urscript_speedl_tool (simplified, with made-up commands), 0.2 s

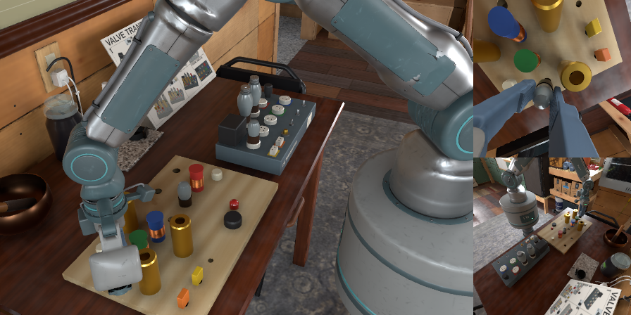R -215 609 503, 0 100 0, 36 1 -93, 30. Camera 696, 0 59 80, 100 0 0

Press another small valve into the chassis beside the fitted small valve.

speedl(in_tool([0.041, -0.027, -0.185, 0.00, 0.01, 0.13]), a=5)
rq_move(255)
